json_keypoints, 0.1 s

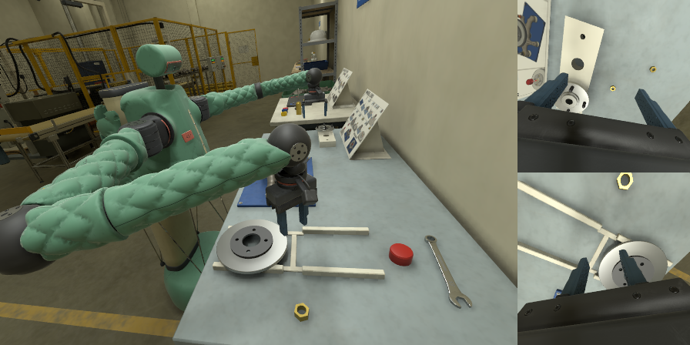R 672 -526 153, -1 2 -100, -73 -68 0, 50. L 717 417 174, 0 -2 -100, -99 -12 0, 110. Base. Camera 729 -974 535, -24 86 -45, 97 21 -12
{"right": {"points": [672.8, -527.7, 272.9, 696.9, -501.8, 153.1, 646.1, -549.5, 152.7]}, "left": {"points": [717.2, 418.9, 293.5, 652.9, 409.2, 173.5, 782.0, 424.5, 173.5]}, "base": [0.0, 0.0, 0.000]}

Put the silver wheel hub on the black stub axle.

{"right": {"points": [678.4, -571.4, 269.2, 701.5, -544.8, 149.3, 653.7, -595.5, 149.1]}, "left": {"points": [737.9, 460.0, 292.2, 674.1, 452.7, 171.8, 803.6, 464.6, 172.7]}, "base": [0.1, 0.0, 0.000]}
